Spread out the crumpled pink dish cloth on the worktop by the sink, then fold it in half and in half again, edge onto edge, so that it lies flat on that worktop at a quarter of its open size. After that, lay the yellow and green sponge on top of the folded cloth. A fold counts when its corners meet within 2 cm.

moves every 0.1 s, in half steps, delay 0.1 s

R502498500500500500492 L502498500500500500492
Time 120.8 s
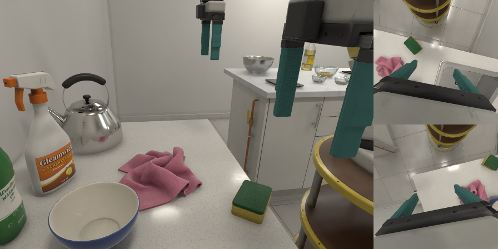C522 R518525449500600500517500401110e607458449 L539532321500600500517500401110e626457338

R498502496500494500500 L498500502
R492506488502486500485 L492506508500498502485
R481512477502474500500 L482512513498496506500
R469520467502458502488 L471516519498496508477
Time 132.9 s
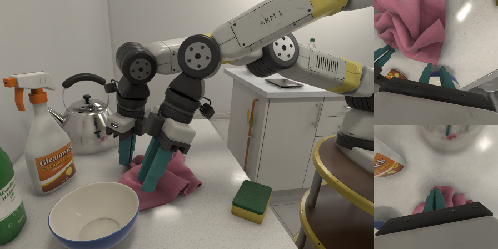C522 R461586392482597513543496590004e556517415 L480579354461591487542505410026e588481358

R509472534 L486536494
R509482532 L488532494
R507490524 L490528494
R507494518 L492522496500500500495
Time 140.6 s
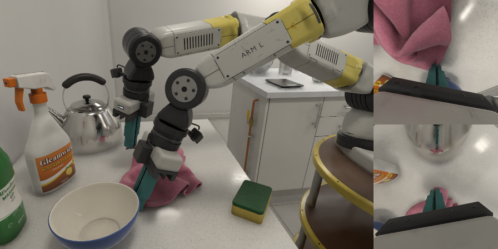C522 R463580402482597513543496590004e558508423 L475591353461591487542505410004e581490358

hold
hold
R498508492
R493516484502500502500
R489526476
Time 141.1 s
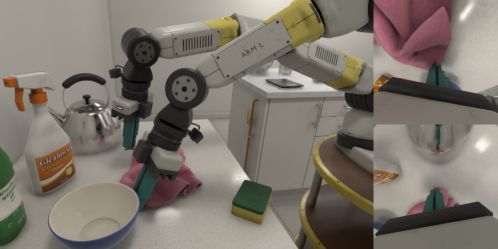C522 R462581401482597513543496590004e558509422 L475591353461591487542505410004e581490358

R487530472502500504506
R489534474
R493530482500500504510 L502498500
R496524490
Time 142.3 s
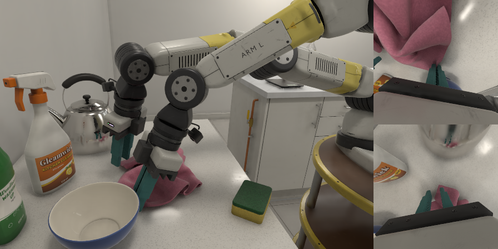C522 R457587393478597514542497591027e556519414 L475591353461591487542505410004e581490358

R506494502
hold
hold
R504494502494516502500
R504488506486534504500
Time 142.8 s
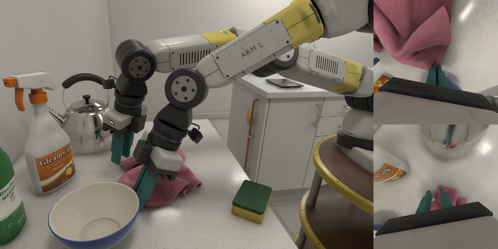C522 R457586393477596514542497591027e556517415 L475591353461591487542505410004e581490358

R506484508480550503500
R508480510474564503500
R508484512472572503500
R508488514472574501500
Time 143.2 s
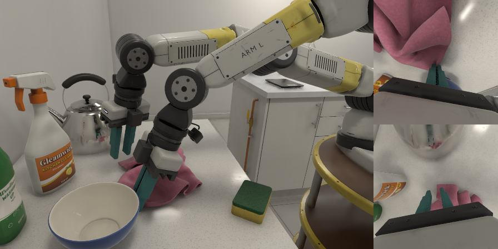C522 R457583395479598508572510569027e556516417 L475591353461591487542505410004e581490358

R508492510472572497500
R508494510474572495500
R508496512474574495500
R508496512474574495500
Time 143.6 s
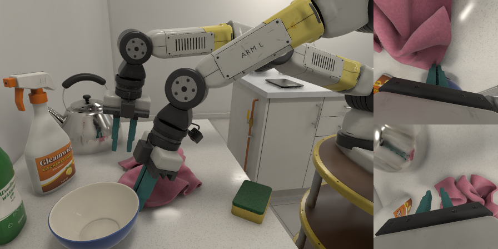C522 R458581397482598498597518517027e556515422 L475591353461591487542505410004e581490358

R508498512474572491500
R506500508474572489500
R504506504476572489500
R506512502476572487500
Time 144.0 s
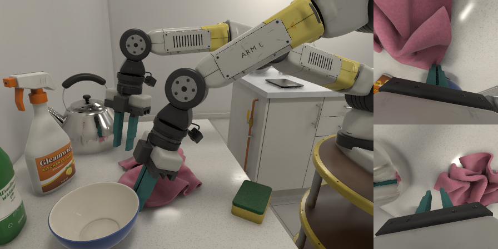C522 R458581400485598488591509460027e555515426 L475591353461591487542505410004e581490358

R506522500478562487500
R504530500484548487500
R506534500492528492500
R506536500498508496497
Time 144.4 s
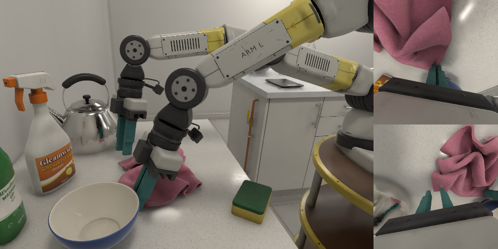C522 R458585400487597480563493423027e554518429 L475591353461591487542505410004e581490358

R506526500
R504520500500500500500
hold
R506502500500500500494
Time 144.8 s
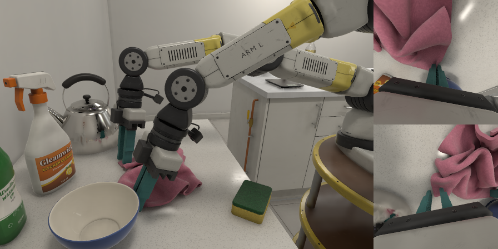C522 R458592400489597480560490420024e553520429 L475591353461591487542505410004e581490359

hold
R504502500500500502493
hold
R506502498500500500494
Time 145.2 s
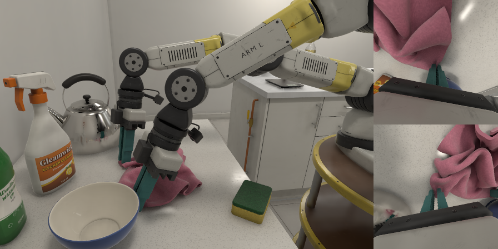C522 R458592400488597479560490420011e553520430 L475591353461591487542505410004e581490359

R506502498500498498494
R506504498
R506502498502500500500
hold
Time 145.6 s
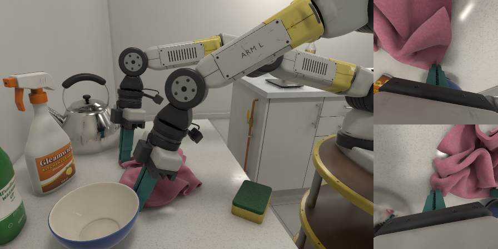C522 R458592400489597479560490421004e553521429 L475591353461591487542505410004e581490359

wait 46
R506502498
hold
R506502496
hold
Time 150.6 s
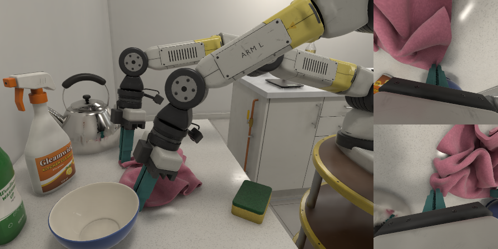C522 R458592400489597480560490420004e553520429 L475591353461591487542505410004e581490359

hold
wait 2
R508494500 L506492500
R508484500 L510482502
R508466502 L518468507
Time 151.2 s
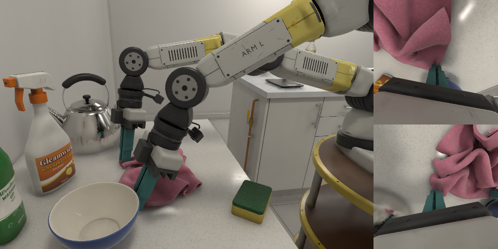C522 R459591399489597480560490420004e553520429 L475590353461591487542505410004e581489359

R510452504500498502500 L524456511500502500500
R518440515500496502500 L527444517498510500500
R525434525500494500500 L531436521498516498500
R533428537502490500500e519452535 L533430525498524498500
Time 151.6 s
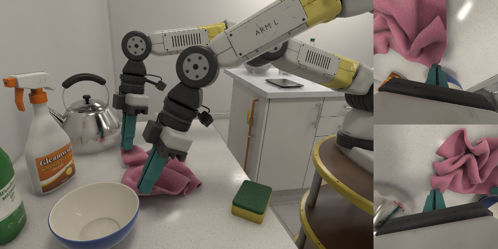C522 R461580402489597480561491421004e555513431 L480580356460591488538504407004e587482359

R538426545502488502500 L533426529498530498500
R542424551502486502500 L535424529498534498500
R544426552502486502500 L539426531498534498500
R548430552502488502500 L541430533498532498500
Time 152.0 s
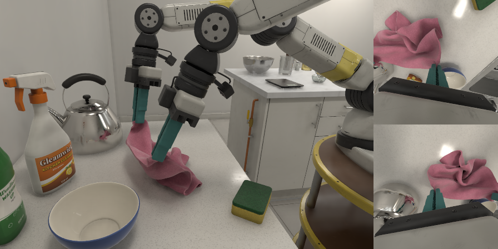C522 R468564412489597480569493428004e562499440 L487564362460591496516502401004e596473355

R552432554502488500500 L545434536498530498500
R554432554502488500500 L547434536500528498500
R554434552502488502500 L547434534500528498500
R556434550502488502500 L549436532498528498500
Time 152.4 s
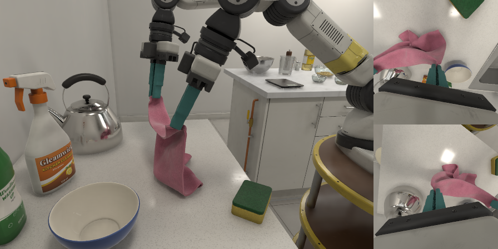C522 R479549424489597480575495434004e573485449 L496549370460592504493501400004e607465351

R558438550502488500500 L553438534498528498500
R564444546502490500500 L559444530500528498500
R573448542502490500500 L565448526500526498500
R579450539502490500500 L571452522500526498500
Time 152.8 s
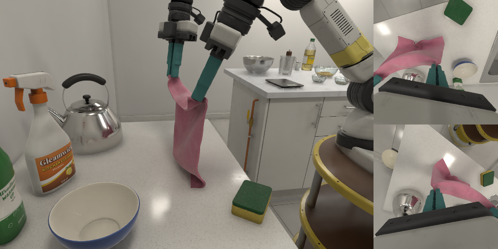C522 R494535436490598481581497441004e590470457 L510535378463592511470500405004e620458348

R581454537502490500500 L573454522500526498500
R583456535502490500500 L573456520500524498500
R583456535502490500500 L575458521498524498500
R583462535502490500500 L575464521498524498500
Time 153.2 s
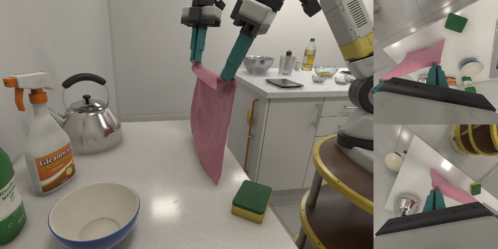C522 R512526444490598481585498447004e607460459 L526526383467593517453500412004e633453346

R585472535502490500500 L577472519500524498500
R587492531502490500500 L580492513500524498500
R589510525502490500490 L582512509500522498500
R585522523504492500500 L580524507500520498500
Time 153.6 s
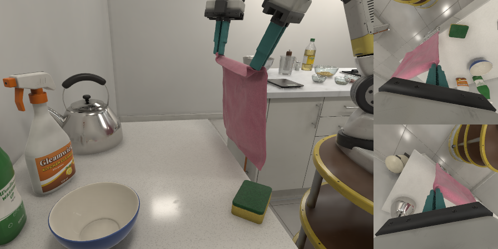C522 R530524451491598481589499453004e625453456 L543524388471593523438500422004e647450346

R579526523504492500500 L574528502498518498500
R561522518 L556524498498514498500
R540514513502496498500 L536516495498510498500
R518506511 L516508495
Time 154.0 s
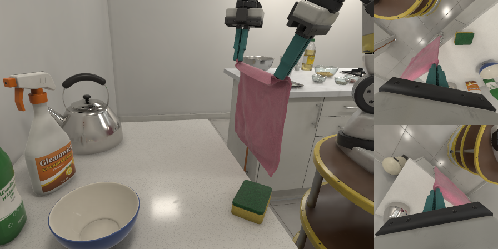C522 R543528453491598481590500457004e635451452 L554528389474593526430500429004e655449346

R506502508 L506502492
hold
hold
L500500492
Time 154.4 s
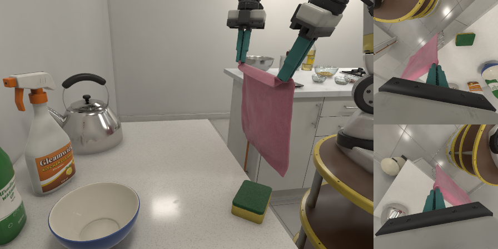C522 R544529454493598481591499458004e636450452 L556529389475593526429500430004e656449346

hold
hold
hold
hold
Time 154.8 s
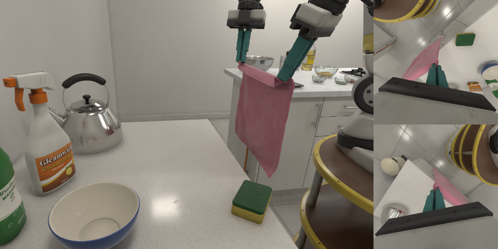C522 R544529454493598481591499458004e636450452 L556529389475593526429501430004e656449346

hold
hold
hold
hold
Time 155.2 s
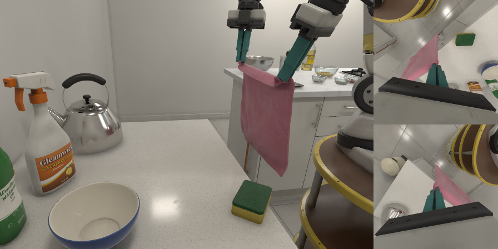C522 R544529454493598481591499458004e636450452 L556529389475593526429501430004e656449346

hold
hold
hold
hold
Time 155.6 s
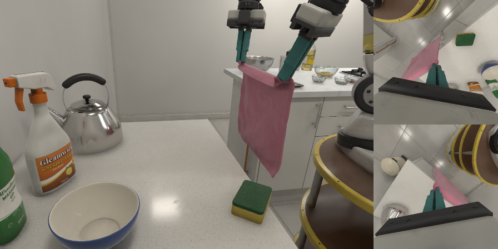C522 R544529454493598481591499458004e636450452 L556529389475593526429501430004e656449346

hold
hold
hold
hold
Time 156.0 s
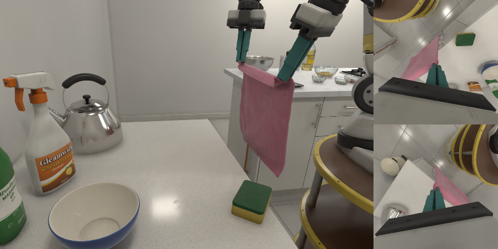C522 R544529454493598481591499458004e636450452 L556529389475593526429501430004e656449346

hold
hold
hold
hold
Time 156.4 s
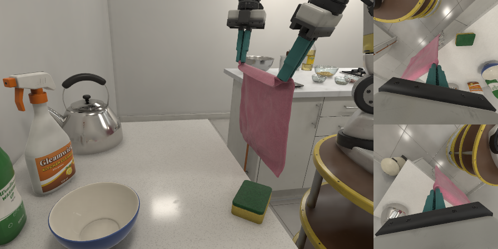C522 R544529454493598481591499458004e636450452 L556529389475593526429501430004e656449346

hold
hold
hold
hold
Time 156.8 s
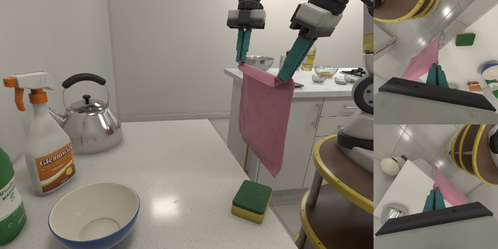C522 R544529454493598481591499458004e636450452 L556529389475593526429501430004e656449346

R498498506 L498500492
R486502504 L486502490498498500500
R472508499504502502500 L472508489498496500500
R450518494504506502500 L448518488498492500500
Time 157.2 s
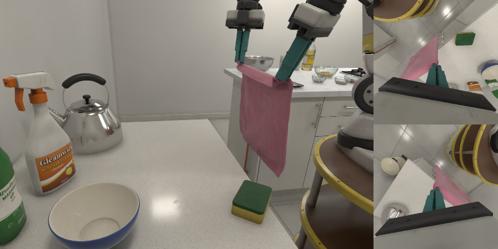C522 R542529453492598482590499457004e635451452 L554529389475593526429501429004e655449346

R432526490502510500500 L430526486498490500500
R420538487502516500500 L421538483498484500500
R418548487502520502500 L421548481498478500500
R420552489502524502500 L423552481498476500500
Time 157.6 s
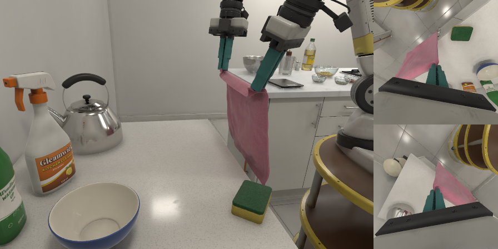C522 R528536450491598483586499449004e623454457 L539536387473593523436501423004e641451345

R420556491502526502500 L423556479498474502500
R420556491502526502500 L423558479500472502500
R420556489502526502500 L425556481500472502500
R420556489502528502500 L425556481498472502500
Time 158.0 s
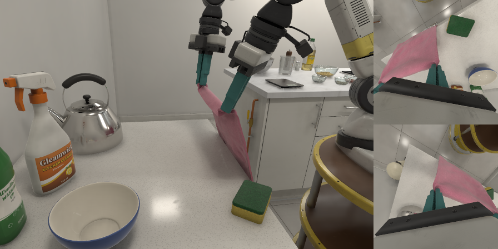C522 R511548448488598485575499434004e607461460 L522548384469593518452501412004e625456346

R422558489502528502500 L425556479498472502500
R422558489502526502500e424552497 L423558479500474502500
R420556489502526502500 L423558479500474502500
R420556489500528502500 L425558479498472500500
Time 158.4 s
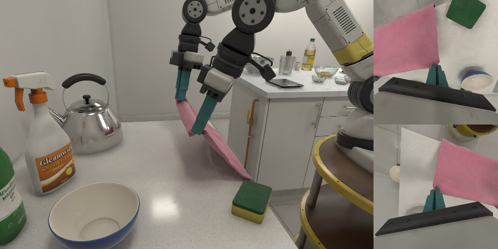C522 R491562445486598488559499420004e587473459 L503562380466593511471501404004e606465351

R422556489500528502500 L427556482498472500500
R426556492502526502500 L429554482498472502500
R432552490502526502500 L433552482498472502500
R438550492502528502500 L441550482498472502500
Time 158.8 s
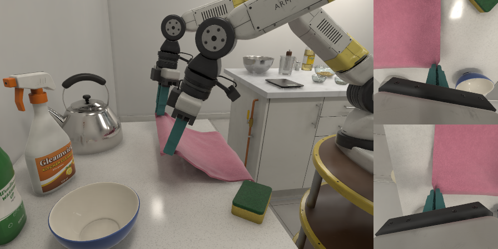C522 R475574442484598491542499409004e573486454 L487574377465594503491500400004e592477358

R444548492502528502500 L447548484500472502500
R450544492502524502500 L451546484500476502500
R458540495502520502500 L456542487498480502500
R468536495502514502500 L466538489498486502500
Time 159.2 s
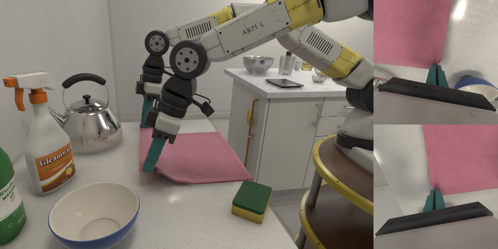C522 R464584441482598494526499403003e563499449 L476584375465594498508500400004e582488363

R476530497502508502500 L476532489498492502500
R484522495 L484524491
R492512498 L492514494
R498504500 L498508494
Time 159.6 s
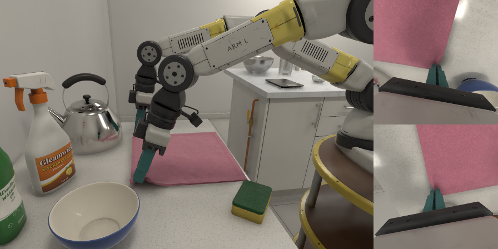C522 R460590440482598496522500403003e559505447 L472589374465594496511500401004e579493364

L500502494
hold
hold
R504498500500500500515 L502500494500498500506
R504498500500500500507
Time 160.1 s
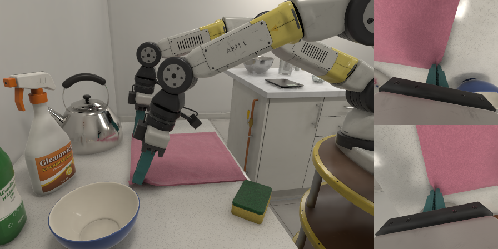C522 R460590440482598495523500403003e559506447 L472589374465593496511500401004e579493364

hold
hold
hold
hold
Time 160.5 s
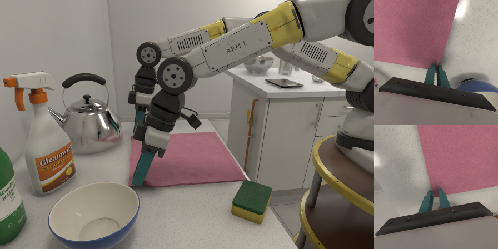C522 R460590441482598495523500403011e559506447 L472589373465593496512500401009e579494364

R504498498500500500508 L502498498500500502509
R502498500 L502498496
R502498502500500500512 L502498494500500500504
R502496502 L502498494
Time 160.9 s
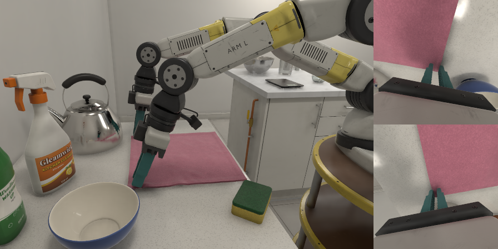C522 R459590441482598495523500403010e559506447 L472589373464593496512500401022e579493364

R504494504 L504496494
R504490504 L504490494
R506480502 L506482496
R512462498 L512464500
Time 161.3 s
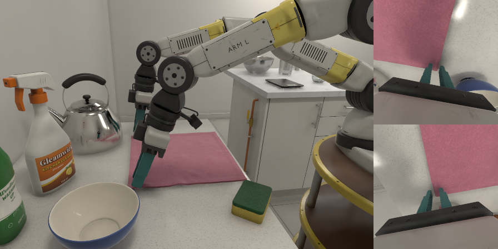C522 R460588442482598495522500403022e560505448 L473588372464593496512500401022e579492363

R522448499502496500500 L520448505498504498500
R536442497504484500500 L532442509496516494500
R548446498506472500500 L544448513494528488500
R558456500508458498500 L554458514491540484500
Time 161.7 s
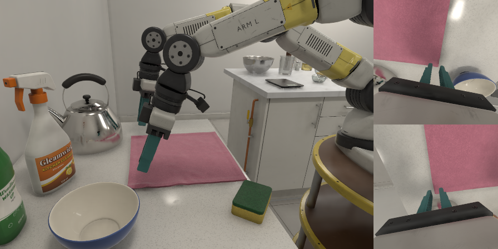C522 R465578442482598496531502405022e564498448 L477578374467594497504498400022e583487363

R566466502510448496500 L561468518489550480500
R572472504510446496500 L567474518489554478500
R578476503510444496500 L571478516489556480500
R586486503510442496500 L579488519491556484500
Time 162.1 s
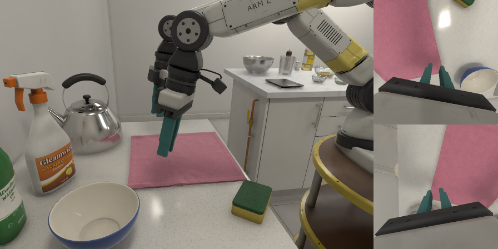C522 R479571443485599497564507424022e574484453 L491571378481598499466492406022e587482360

R594496503508442494503 L589496523492556488503
R600504505506444494500 L597504525492558490500
R604508506506444494504 L601510525494558492504
R608512506506442494500 L603512525496558494500
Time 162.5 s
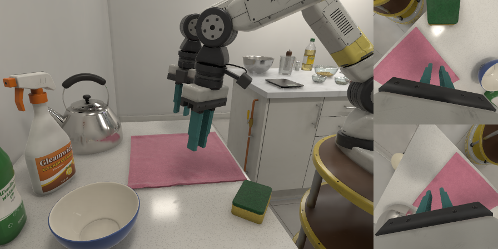C522 R500571444489599497591509459026e587472458 L510571384489599499428491431026e595474357

R606512504506442494500 L603512525496556492500
R602510503506444496500 L599512525494554492500
R592510505506450496500 L589512523496550494500
R570508504504462496500 L567508516498538496500
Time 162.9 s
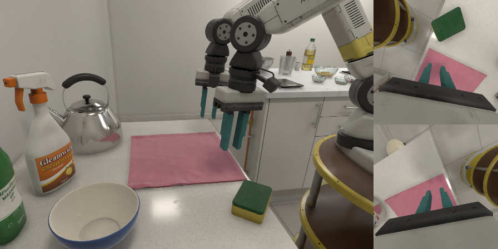C522 R522574445493600498600507502026e602464461 L532574390493600499406493467026e605466354

R546504502502476496500 L542504509498524496500
R522500499500488498500 L522502505
R508500498 L508500500500502500500
hold
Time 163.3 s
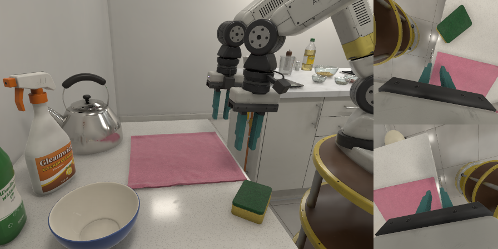C522 R530575446494600499598506518026e608460461 L540575392495600499402495482026e609463353

hold
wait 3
R500498498
hold
hold
